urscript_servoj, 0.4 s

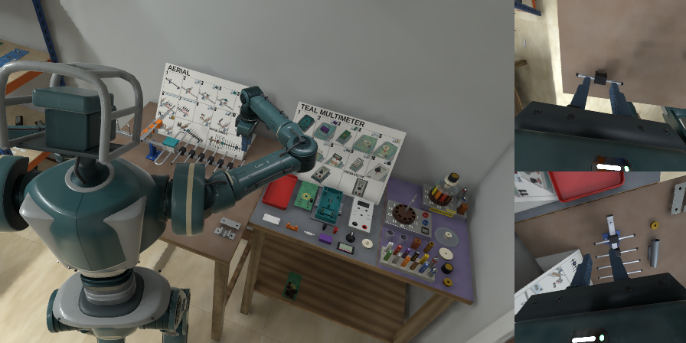R joints 110 66 -110 96 98 -88 141, 461 -381 182, 0 -1 -100, -92 39 0, 32. L joints 87 54 -104 121 79 -76 42, 374 205 55, 0 0 -100, -45 -90 0, 36. Torso joints 430. Base. Camera -536 -269 1056, 70 -12 -71, -5 -99 11
servoj([1.9195, 1.1493, -1.9127, 1.6686, 1.7032, -1.5413, 2.4599]) # right
rq_move(182) # right
servoj([1.5104, 0.9386, -1.8218, 2.1032, 1.3845, -1.3345, 0.7298]) # left
rq_move(172) # left
set_torso([0.430])
set_base([0.000, 0.000, 0.0000])

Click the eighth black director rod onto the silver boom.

servoj([1.9182, 1.1529, -1.9101, 1.6675, 1.7085, -1.5382, 2.4556]) # right
servoj([1.5041, 0.9379, -1.8244, 2.1018, 1.3782, -1.3302, 0.7303]) # left
set_base([0.000, 0.000, 0.0002])
